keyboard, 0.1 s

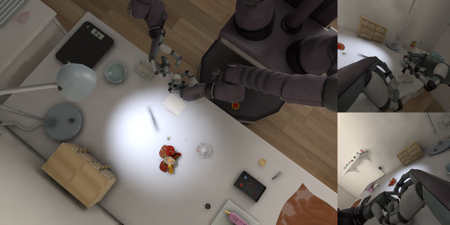R 26 914 336, 69 25 -68, -69 -2 -72, 16, tips 15 19 121, 15 65 123, 7 35 80, -9 33 70, -22 31 62. L 30 982 334, -56 47 68, 77 0 64, 13, tips 16 -21 122, 16 -61 123, 7 -38 65, -9 -36 58, -23 -36 51. Camera 1034, 0 98 19, 100 0 0

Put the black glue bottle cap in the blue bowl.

R> a2 r4 w3 i2 q1 j3 z6 index 0 2 0 L> x13
